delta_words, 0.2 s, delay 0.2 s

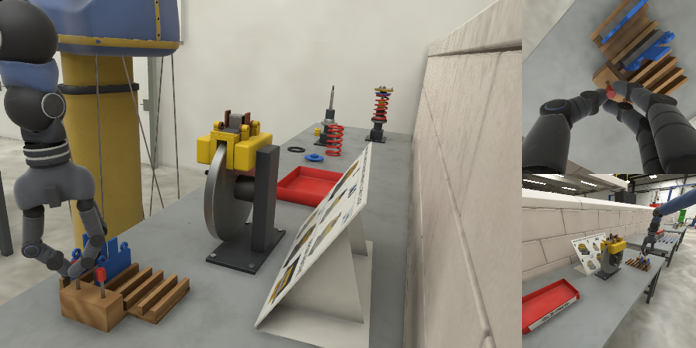R -291 359 556, 10 99 2, 91 -10 40, 0, tips 0 -12 176, 15 13 179, -15 1 174. Base. Camera 463, 2 31 95, 100 -6 0

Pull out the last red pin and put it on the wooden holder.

R right 0 open 1t500497500i500502500m500503500 B500500500
